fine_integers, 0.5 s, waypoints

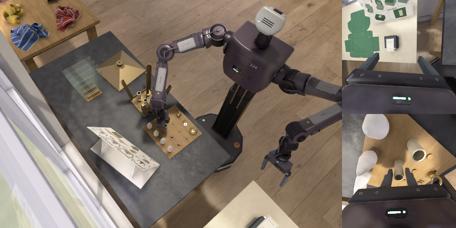R 454 -242 52, -11 23 -97, -90 -43 0, 35. L 450 425 397, 41 22 -88, -27 -90 -35, 110. Base. Camera 1126 221 1725, -40 -26 -88, -64 77 7
45404,-24230,5168,-25278,15896,3311,3494,44964,42475,39734,-27470,4848,-5483,11000,0,0,0

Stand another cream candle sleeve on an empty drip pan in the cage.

45410,-24201,5714,-25281,15890,3314,0,44994,42457,39731,-27477,4848,-5473,11000,4,14,0
